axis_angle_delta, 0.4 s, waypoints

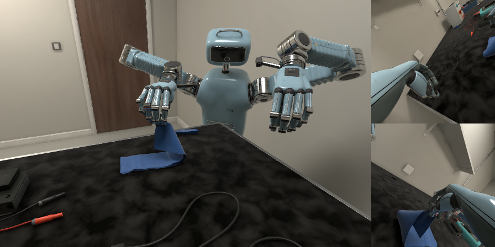R 647 -78 115, 40 7 -91, 90 18 41, 0, tips 16 82 124, 25 92 127, 7 94 127, -11 90 122, -28 93 106. L 590 230 132, 0 0 -100, -100 0 0, 20, tips 16 -71 126, 25 -107 127, 6 -108 127, -12 -108 122, -28 -111 106. Camera 1134 183 334, -86 -33 -38, -36 93 1

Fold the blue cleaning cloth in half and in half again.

right position: 1.3 -2.4 -1.4; rotation: -0.02 0.11 0.99 16.8; thumb: 0.2 1.1 -0.4; index: -0.2 -0.8 -0.3; middle: -0.1 -0.5 -0.2; ring: 0.0 0.1 0.0; little: 0.0 0.1 0.0
left position: 0.0 0.0 0.0; rotation: 0.93 -0.04 0.35 0.1; gripper: 2.0; thumb: 0.0 0.0 0.0; index: 0.0 0.0 0.0; middle: 0.0 0.0 0.0; ring: 0.0 0.0 0.0; little: 0.1 0.0 0.0
